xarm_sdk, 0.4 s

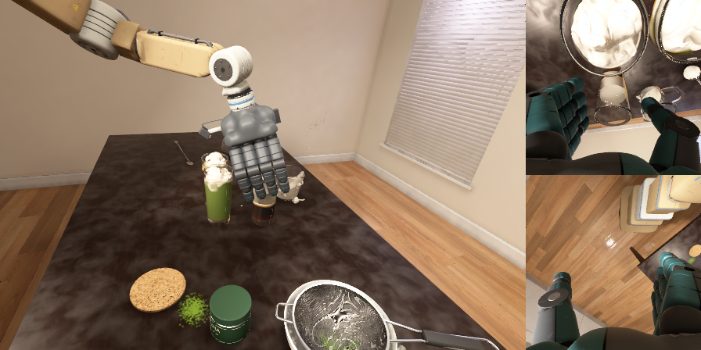R 289 -337 568, 0 0 -100, 0 100 0, 156, tips 0 -96 181, 43 93 184, 14 93 184, -14 93 184, -43 93 184. L 430 636 135, 28 15 -95, -50 87 -1, 105, tips 0 67 180, 43 -63 184, 14 -63 184, -14 -63 184, -43 -63 184. Camera 678 74 437, -36 82 -44, 90 43 7
right.set_servo_cartesian([289.4, -336.6, 568.4, -179.9, -0.1, -180.0])
right.set_gripper_position(850)
right.move_thumb(0.0, -95.9, 180.6)
right.move_index(42.7, 92.9, 183.7)
right.move_middle(14.2, 92.9, 183.7)
right.move_ring(-14.2, 92.9, 183.7)
right.move_little(-42.7, 92.9, 183.7)
left.set_servo_cartesian([430.4, 636.1, 135.2, -179.6, 18.5, -149.9])
left.set_gripper_position(568)
left.move_thumb(0.0, 67.3, 180.1)
left.move_index(42.7, -63.0, 183.7)
left.move_middle(14.2, -63.0, 183.7)
left.move_ring(-14.2, -63.0, 183.7)
left.move_little(-42.7, -63.0, 183.7)

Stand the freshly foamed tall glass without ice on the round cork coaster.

right.set_servo_cartesian([289.4, -336.7, 568.3, -179.8, -0.2, -180.0])
right.move_thumb(0.0, -95.8, 180.6)
left.set_servo_cartesian([429.7, 636.0, 135.1, -179.7, 18.5, -149.8])
left.set_gripper_position(463)
left.move_thumb(0.0, 55.3, 180.1)
left.move_index(42.7, -52.0, 183.7)
left.move_middle(14.2, -52.0, 183.7)
left.move_ring(-14.2, -52.0, 183.7)
left.move_little(-42.7, -52.0, 183.7)
